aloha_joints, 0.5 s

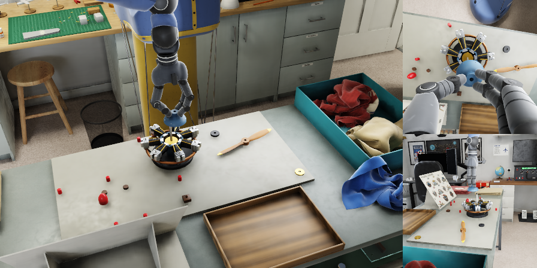R joints 114 41 -115 112 -73 13 66, 719 -214 225, 1 4 -100, -7 100 4, 15, tips 0 -19 175, 15 20 177, -15 17 177. Torso joints 730. Base. Camera 1807 -509 1014, -74 26 -62, 35 94 -1
[1.984, 0.716, -2.001, 1.960, -1.276, 0.223, 1.147, 0.10, 0.000, -0.019, 0.175, 0.015, 0.020, 0.177, -0.015, 0.017, 0.177, 0.730, 0.000, 0.000, 0.000]

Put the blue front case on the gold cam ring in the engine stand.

[2.004, 0.742, -2.037, 2.013, -1.254, 0.227, 1.167, 0.00, 0.000, 0.002, 0.166, 0.015, 0.002, 0.170, -0.015, 0.003, 0.171, 0.730, 0.000, 0.000, -0.001]
